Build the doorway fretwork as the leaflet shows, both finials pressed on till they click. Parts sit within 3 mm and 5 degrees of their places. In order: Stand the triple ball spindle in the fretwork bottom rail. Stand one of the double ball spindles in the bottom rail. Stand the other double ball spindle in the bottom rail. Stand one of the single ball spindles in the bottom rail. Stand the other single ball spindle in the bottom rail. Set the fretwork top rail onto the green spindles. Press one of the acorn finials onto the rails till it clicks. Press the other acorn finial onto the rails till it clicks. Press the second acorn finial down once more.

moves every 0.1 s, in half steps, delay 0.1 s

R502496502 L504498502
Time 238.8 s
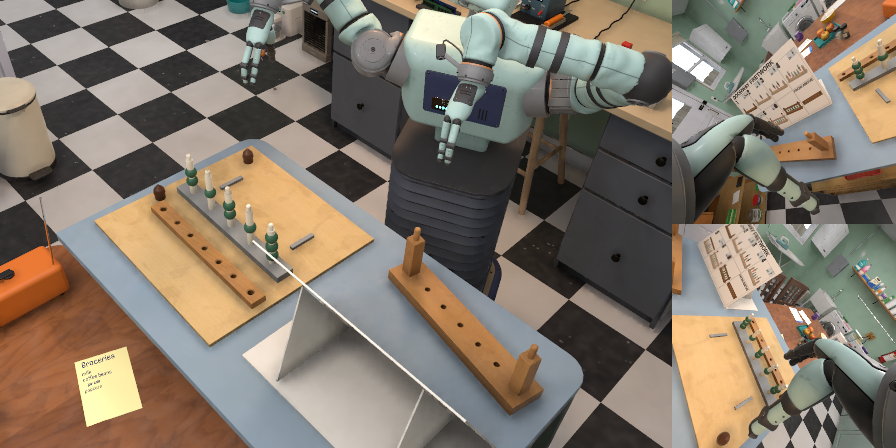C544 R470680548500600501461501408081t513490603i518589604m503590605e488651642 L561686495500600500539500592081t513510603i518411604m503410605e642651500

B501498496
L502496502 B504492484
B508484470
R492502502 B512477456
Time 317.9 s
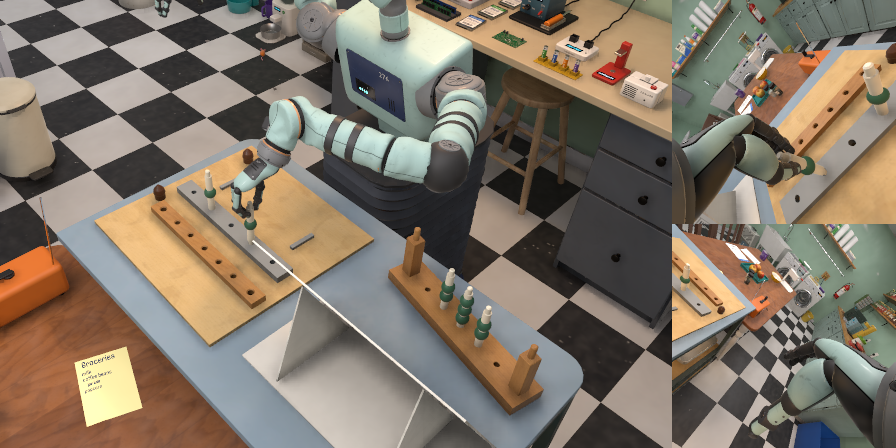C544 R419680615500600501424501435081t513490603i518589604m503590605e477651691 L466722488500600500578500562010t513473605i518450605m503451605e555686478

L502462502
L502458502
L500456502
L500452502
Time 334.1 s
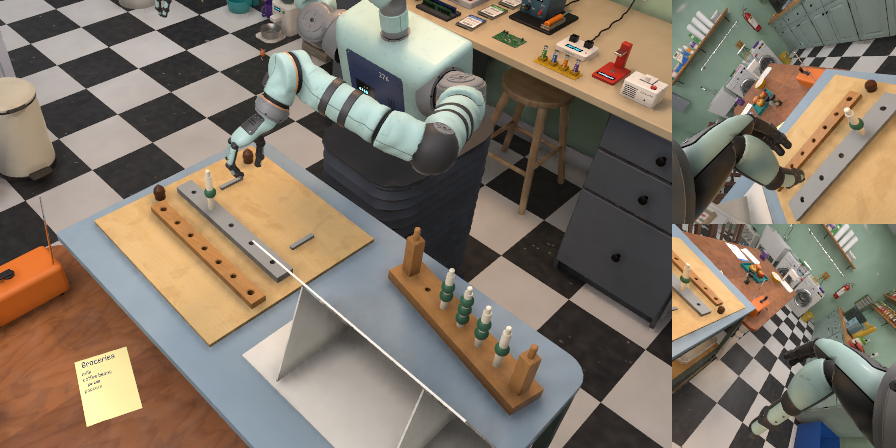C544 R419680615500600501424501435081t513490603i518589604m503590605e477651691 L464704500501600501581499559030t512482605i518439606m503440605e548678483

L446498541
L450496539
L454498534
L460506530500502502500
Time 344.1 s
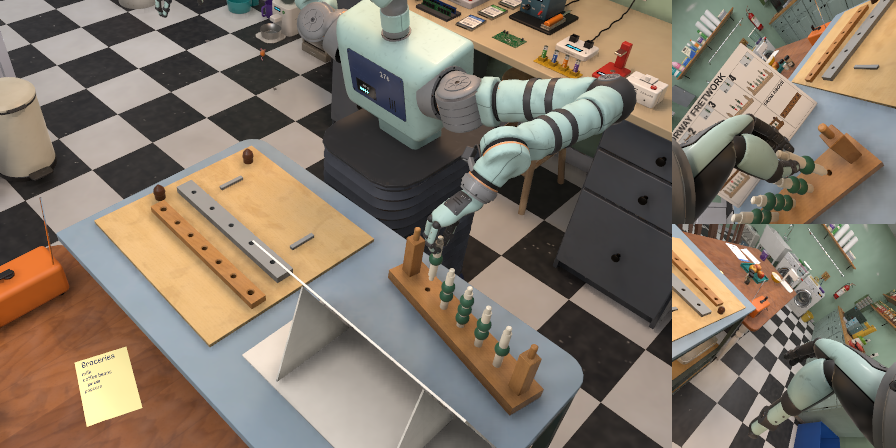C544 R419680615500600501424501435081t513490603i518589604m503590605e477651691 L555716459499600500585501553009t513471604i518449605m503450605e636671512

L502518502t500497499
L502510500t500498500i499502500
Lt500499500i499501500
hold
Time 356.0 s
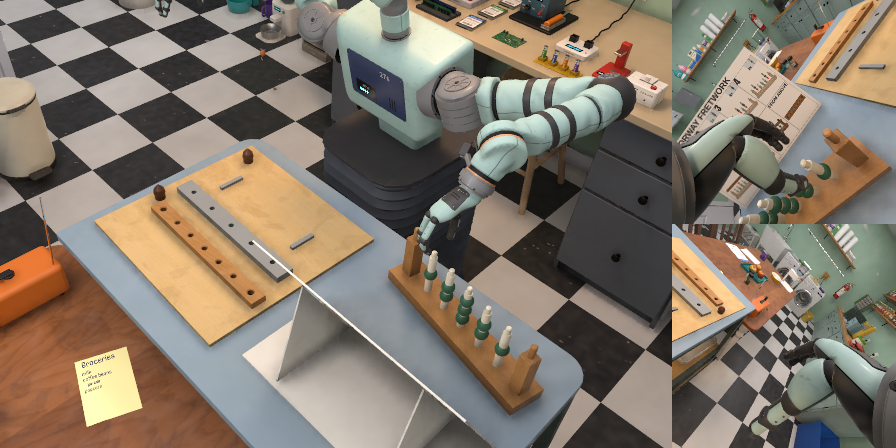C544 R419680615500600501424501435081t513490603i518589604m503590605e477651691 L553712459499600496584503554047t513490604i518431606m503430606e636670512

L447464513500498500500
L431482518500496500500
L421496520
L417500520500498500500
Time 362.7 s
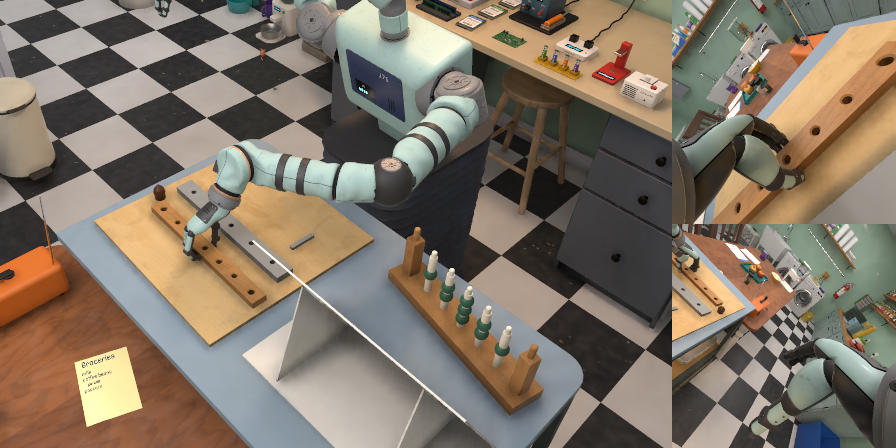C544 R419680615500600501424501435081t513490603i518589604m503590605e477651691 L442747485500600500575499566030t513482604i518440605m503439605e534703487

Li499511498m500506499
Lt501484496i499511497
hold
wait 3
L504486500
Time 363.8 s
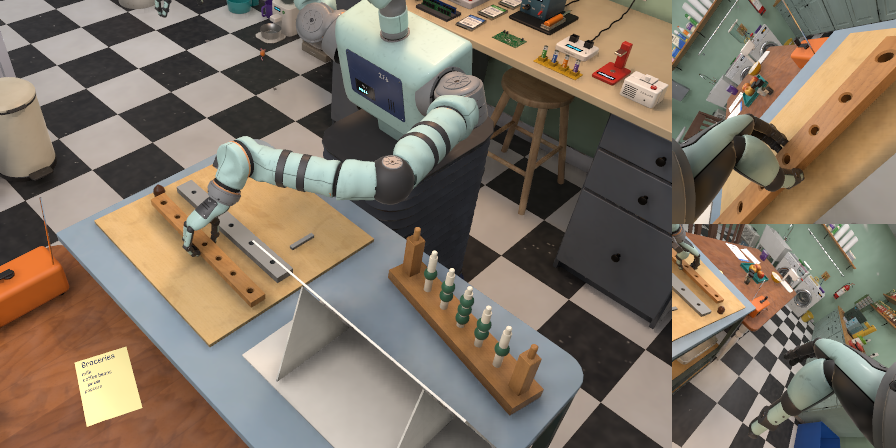C544 R419680615500600501424501435081t513490603i518589604m503590605e477651691 L442743485501600500575499566029t512482604i517440605m504440605e534701487

L508448502e502470500
L516444507500502500500
L525446515
L533450520500502500500
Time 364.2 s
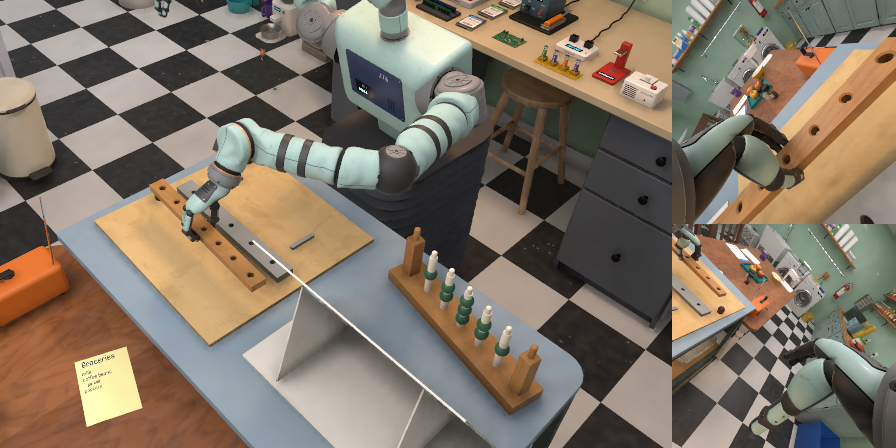C544 R419680615500600501424501435081t513490603i518589604m503590605e477651691 L444733486500600500576500565029t512482604i517440605m504440605e535694487

L539456524
L546458528
L548458532502502500500
L548458532
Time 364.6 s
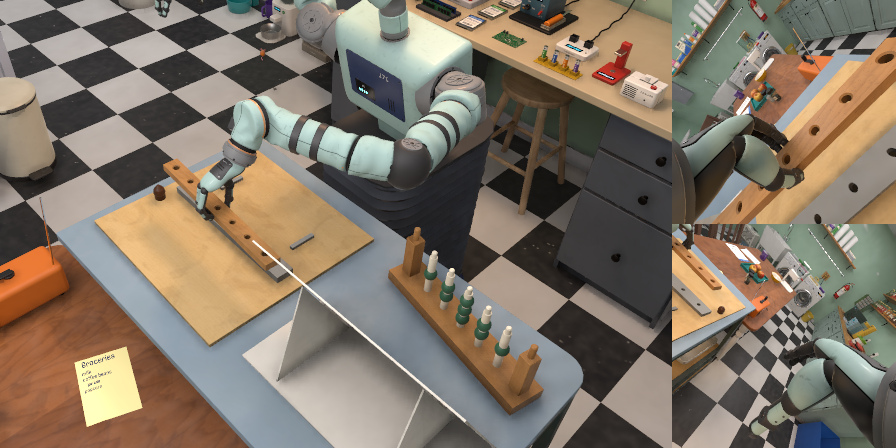C544 R419680615500600501424501435081t513490603i518589604m503590605e477651691 L452723491500600500576500565029t512482604i517440605m504440605e541688484

L548460532
L548464532500502500500
L546470532
L542470528
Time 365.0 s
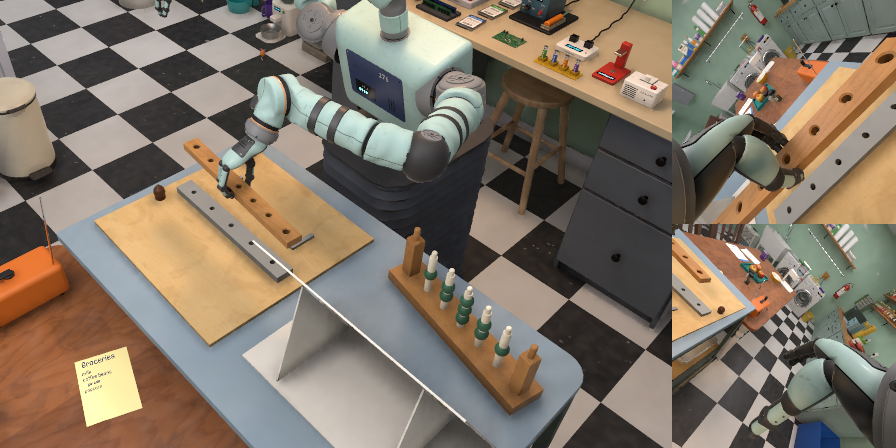C544 R419680615500600501424501435081t513490603i518589604m503590605e477651691 L462716498499600500577501563029t512482604i517440605m504440605e548682482

L539470524502502498500
L535472520
L529476517
L523480515
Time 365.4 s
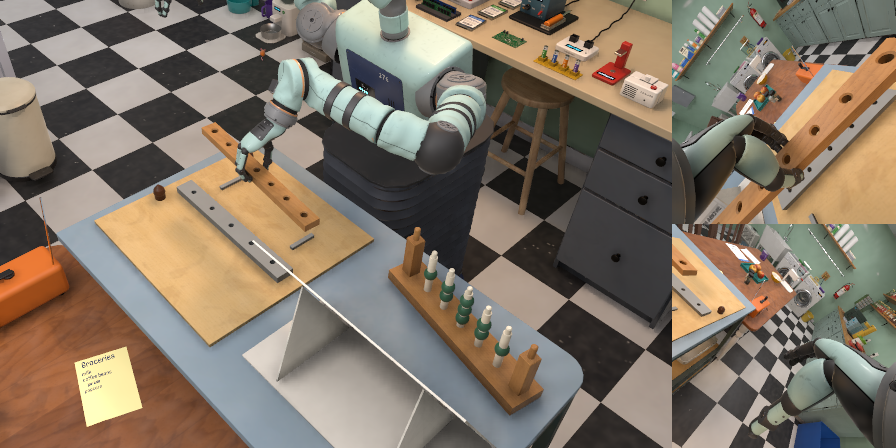C544 R419680615500600501424501435081t513490603i518589604m503590605e477651691 L470710503500600500578500562029t512482604i517440605m504440605e553677481

L519484513
L512490507
hold
hold
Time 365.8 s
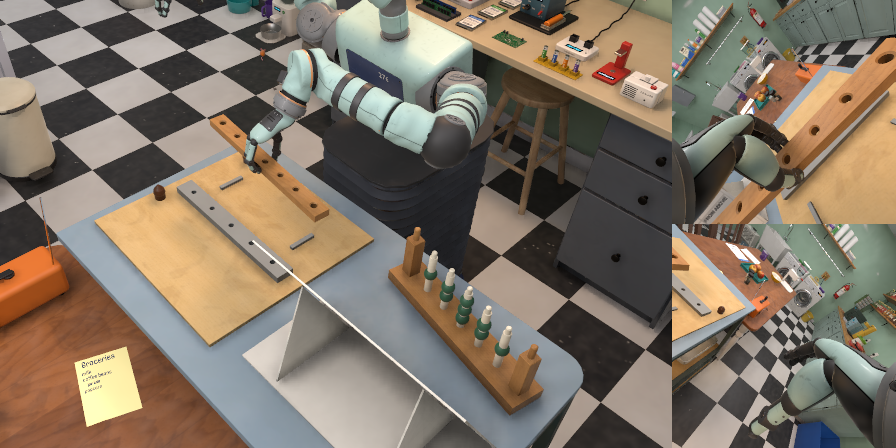C544 R419680615500600501424501435081t513490603i518589604m503590605e477651691 L473707506500600501578500562029t512482604i517440605m504440605e555674481

hold
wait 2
L502494502
hold
hold
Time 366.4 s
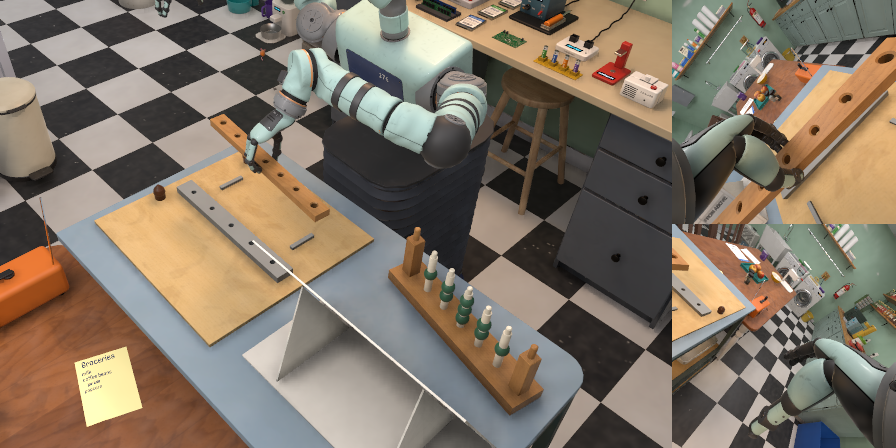C544 R419680615500600501424501435081t513490603i518589604m503590605e477651691 L473707506500600501578500562029t512482604i517440605m504440605e555674481

hold
L510496497
L520496493
L525496487500502500500
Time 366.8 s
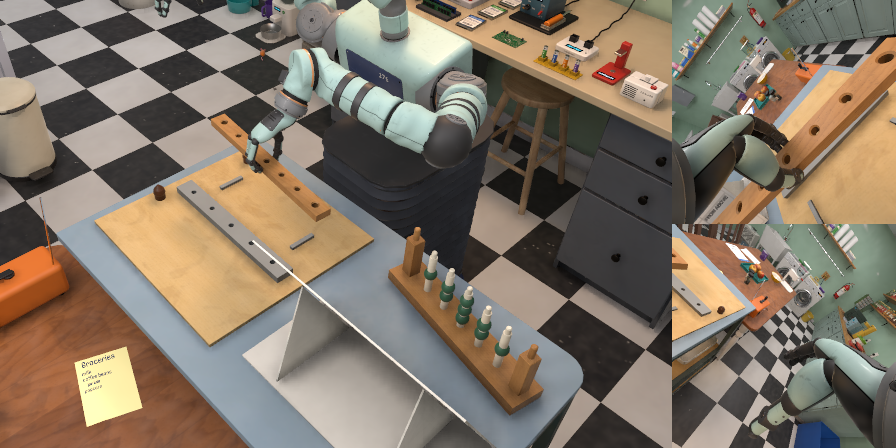C544 R419681615500600501424501435081t513490603i518589604m503590605e477651691 L474707505500600501578500562029t512482604i517440605m504440605e555674481

L527496483
L527496481
L529494478
L533494478498502500500
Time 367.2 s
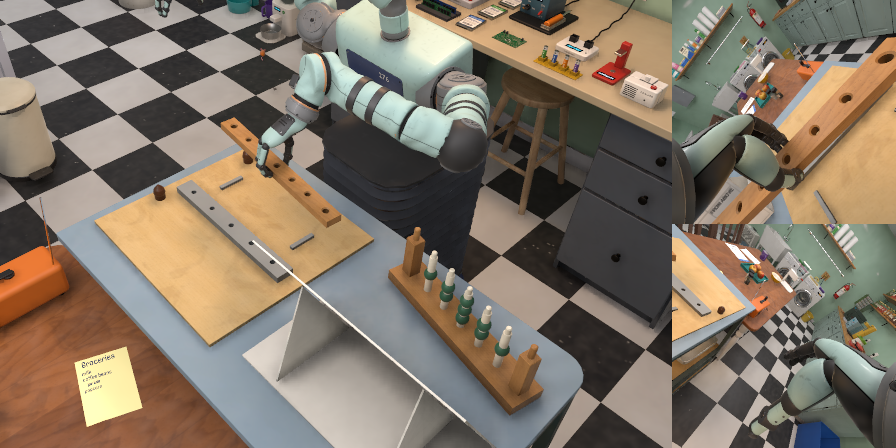C544 R419680615500600501424501435081t513490603i518589604m503590605e477651691 L480707501500600501579500562029t512482604i517440605m504440605e562675479

L535494476
L539494474
L543494474
L547494474500502498500
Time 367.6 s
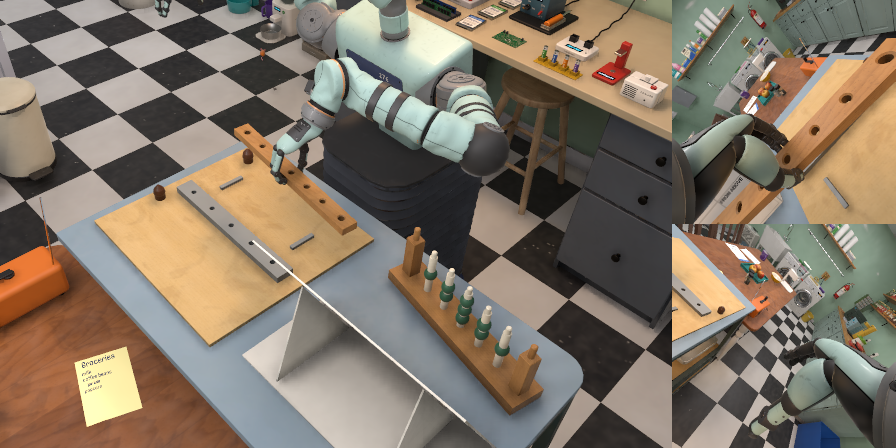C544 R419680615500600501424501435081t513490603i518589604m503590605e477651691 L487706496500600500579500561029t512482604i517440605m504440605e571675478

L548494469
L548492467500502500500
L546492468500502500500
L546490468
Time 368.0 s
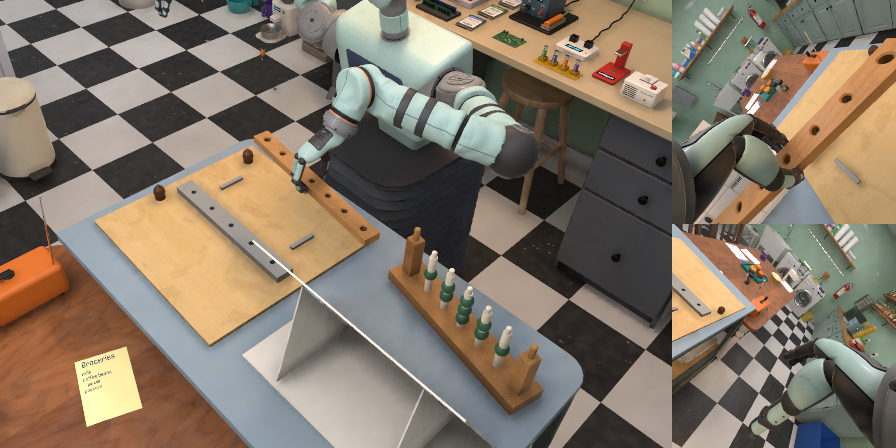C544 R419680615500600501424501435081t513490603i518589604m503590605e477651691 L498706489500600500580500560029t512482604i517440605m504440605e584676478

L548492465500502498500
L550494463
L552494463500502500500
L554492463500502500500
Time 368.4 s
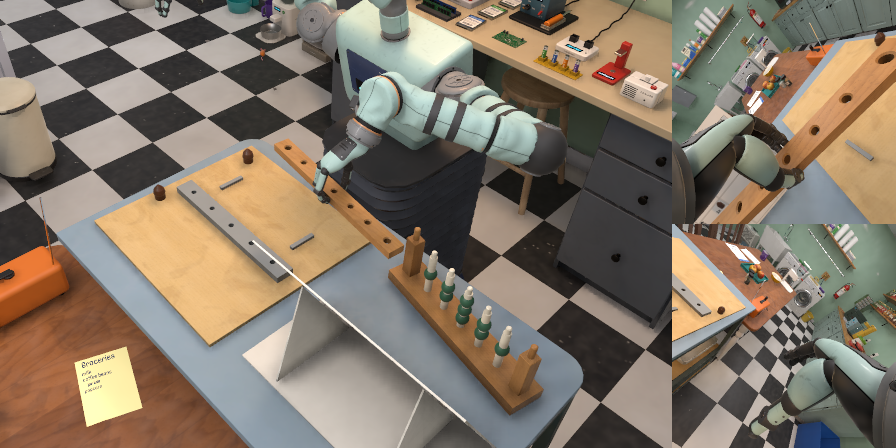C544 R419680615500600501424501435081t513490603i518589604m503590605e477651691 L508705480500600500581500559029t512482604i517440605m504440605e597676480

L554490463498502498500
L554492463
L552494463500502500500
L554496463500502500500
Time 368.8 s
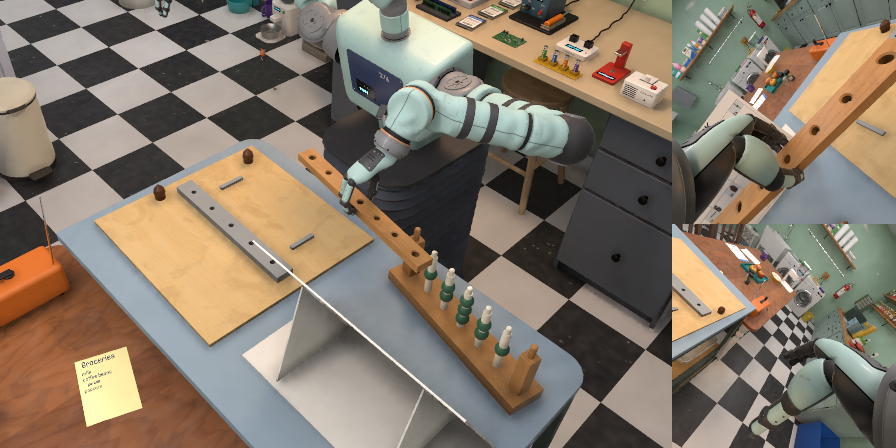C544 R419680615500600501424501435081t513490603i518589604m503590605e477651691 L520704472501600499582500557029t512482604i517440605m504440605e610675486

L556498463
L554500465500502498500
L552500467
L552498467498502500500
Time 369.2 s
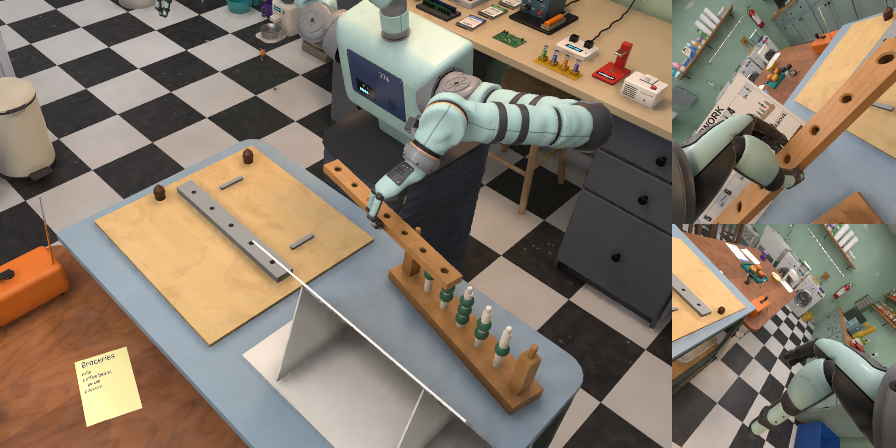C544 R419680615500600501424501435081t513490603i518589604m503590605e477651691 L532704463501600499583499556029t512482604i517440605m504440605e620673494

L552494465498502500500
L552496463
L550498461500502498500
L546498466
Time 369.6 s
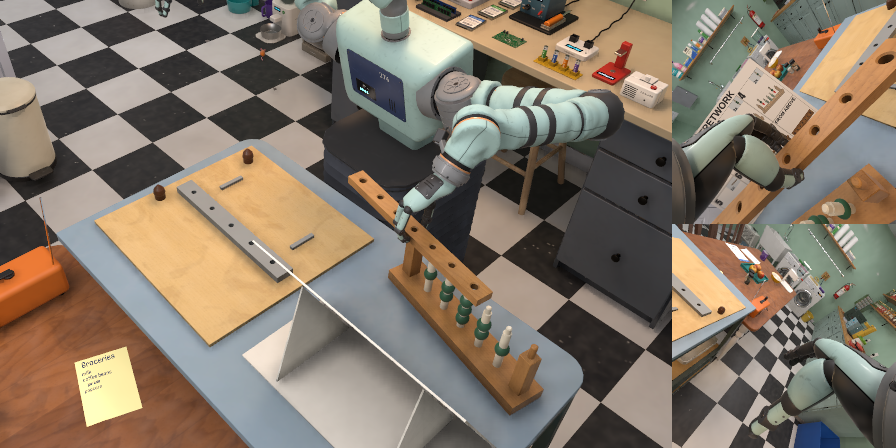C544 R419680615500600501424501435081t513490603i518589604m503590605e477651691 L543705455501600499584500555029t512482604i517440605m504440605e627671500

L544496470
L545496472498502500500
L545496476
L543494476
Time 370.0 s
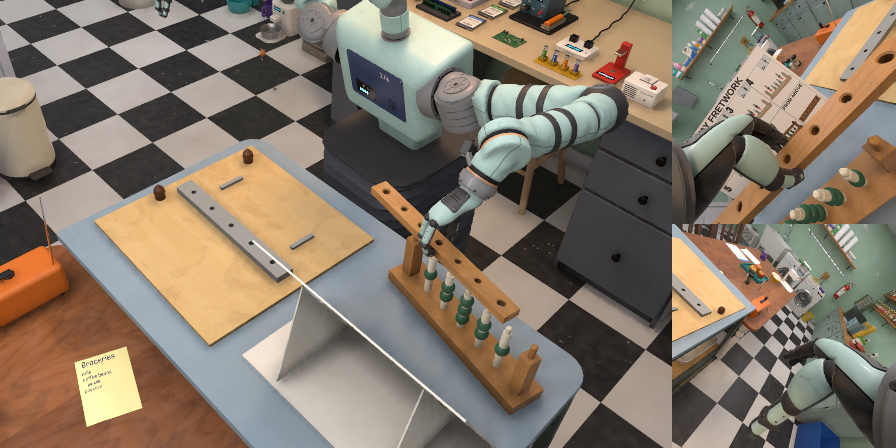C544 R419680615500600501424501435081t513490603i518589604m503590605e477651691 L553705447501600498585500553029t512482604i517440605m504440605e630671504

L541494474
L537496474500502498500
L535498474
L531502478e504508498
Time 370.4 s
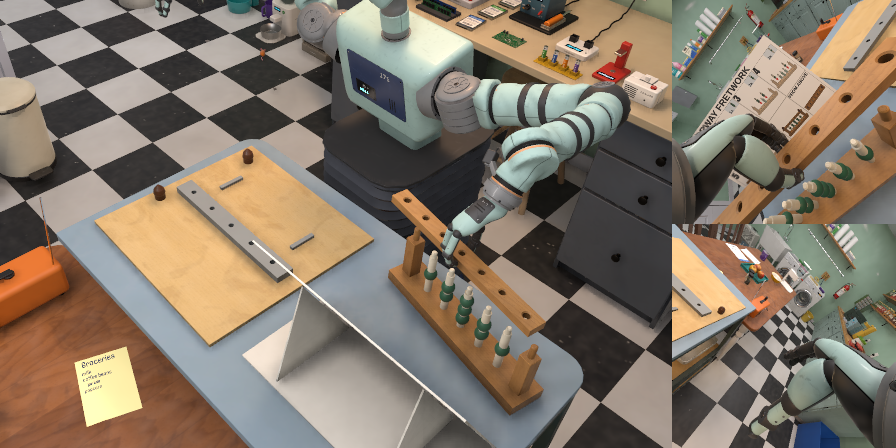C544 R419680615500600501424501435081t513490603i518589604m503590605e477651691 L561704441502600498585499552029t512482604i517440605m504440605e631671505

L527508485
L518514491
L510518497498502500500
L504518502
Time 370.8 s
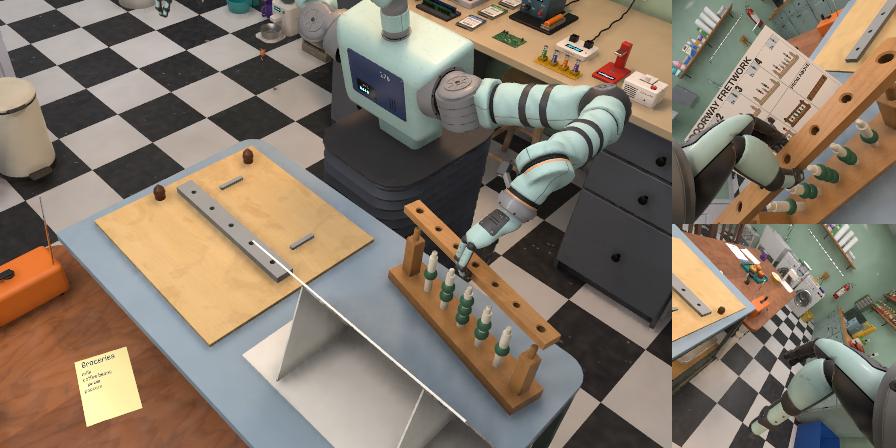C544 R419680615500600501424501435081t513490603i518589604m503590605e477651691 L566708438502600498585499552029t512482604i517440605m504440605e632672505

L502516502
L502508502
hold
hold
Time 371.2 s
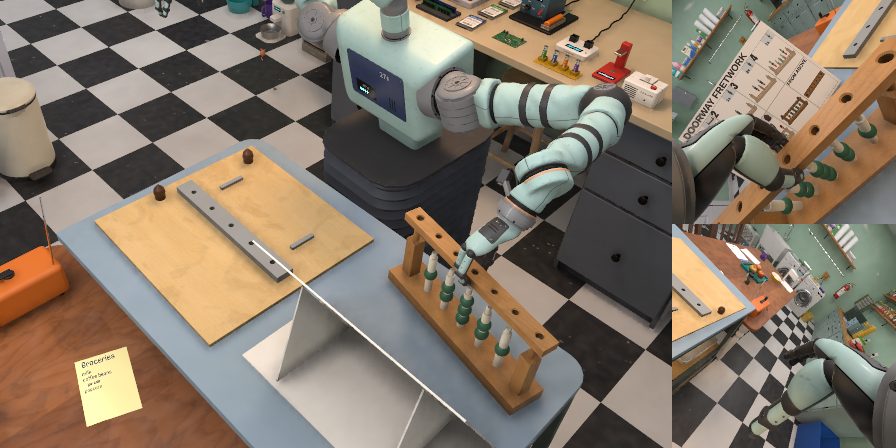C544 R419680615500600501424501435081t513490603i518589604m503590605e477651691 L567711438502600498586500551029t512482604i517440605m504440605e632672506

hold
hold
L498496504
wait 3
L500500502
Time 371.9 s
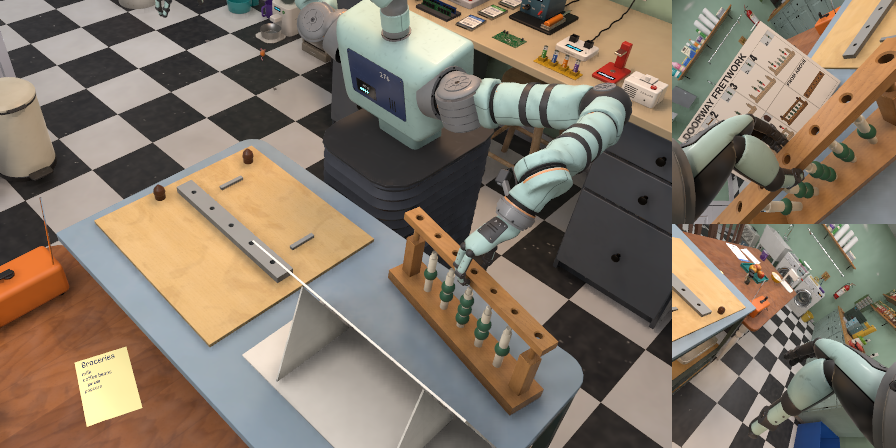C544 R419680615500600501424501435081t513490603i518589604m503590605e477651691 L566711438502600498586500551029t512482604i517440605m504440605e632672506

L500504500
L500504500
L500504502
hold
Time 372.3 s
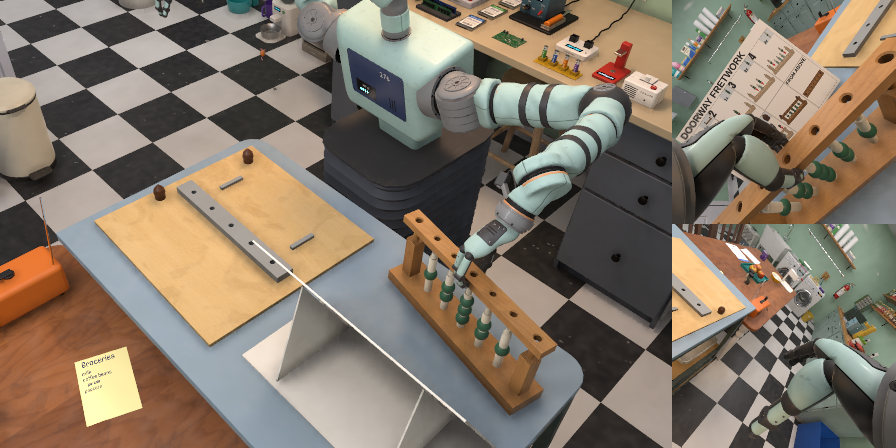C544 R419680615500600501424501435081t513490603i518589604m503590605e477651691 L566713437502600498586500551029t512482604i517440605m504440605e632672506

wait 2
L502496502
L502498502
L502500502
L502500502
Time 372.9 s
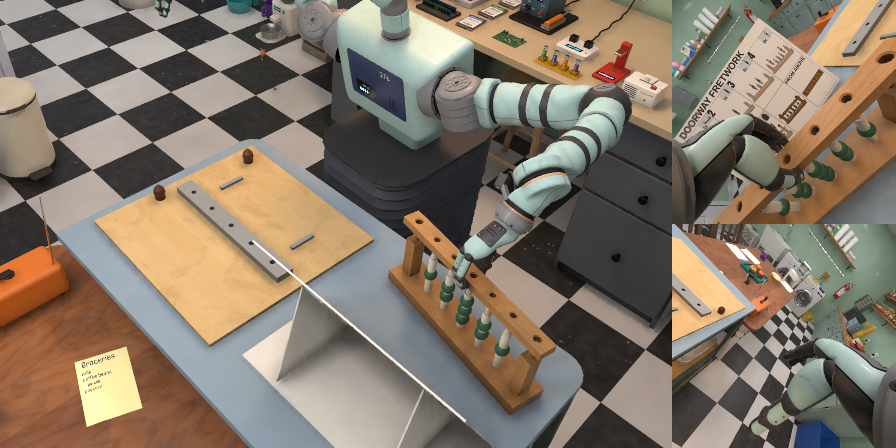C544 R419680615500600501424501435081t513490603i518589604m503590605e477651691 L566713437502600498586500551029t512482604i517440605m504440605e632672506

L502500502
L502500502
L500500502
L500500502
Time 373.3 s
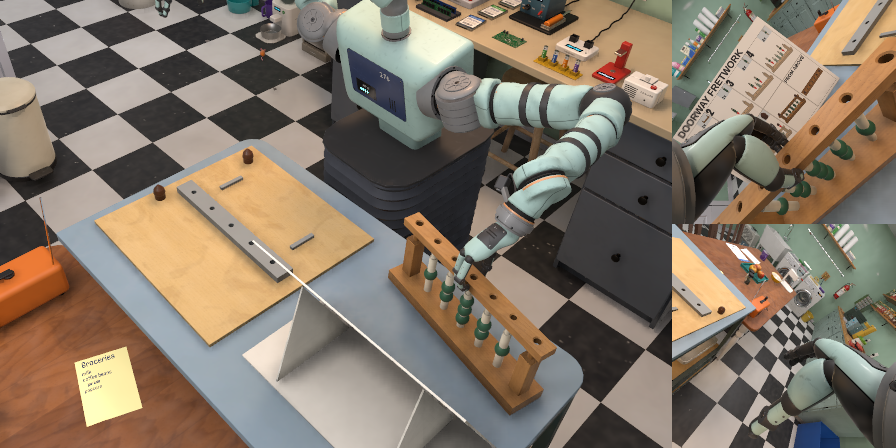C544 R419680615500600501424501435081t513490603i518589604m503590605e477651691 L566714437502600498586500551029t512482604i517440605m504440605e632672506

L500500502
L502502502
hold
L502500504i500510498m500506498
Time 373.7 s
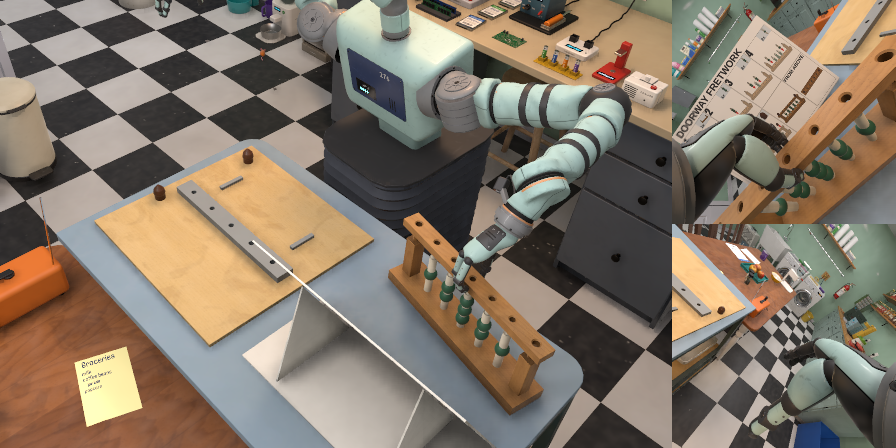C544 R419680615500600501424501435081t513490603i518589604m503590605e477651691 L566715437502600498586500551029t512482604i517440605m504440605e632672506

L500500504
hold
hold
hold
hold
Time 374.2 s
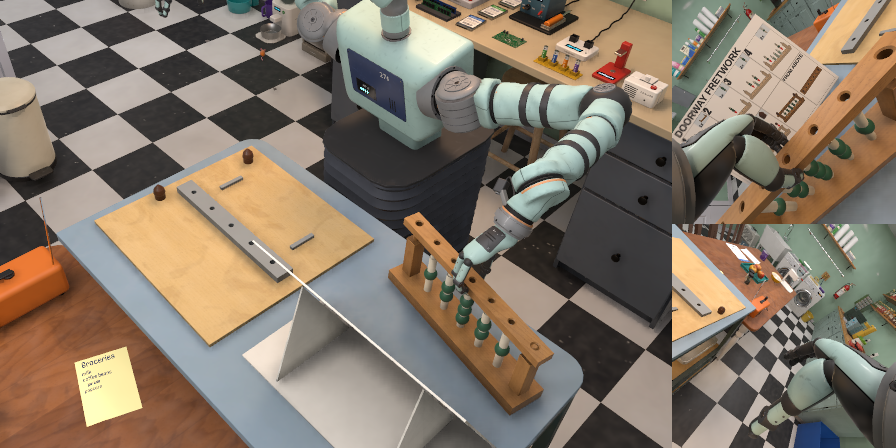C544 R419680615500600501424501435081t513490603i518589604m503590605e477651691 L566716437502600498586500551029t512482604i518440605m503440605e632672506

hold
L500496504498500498500
L500496502496500498500
L500496502496500498500
hold
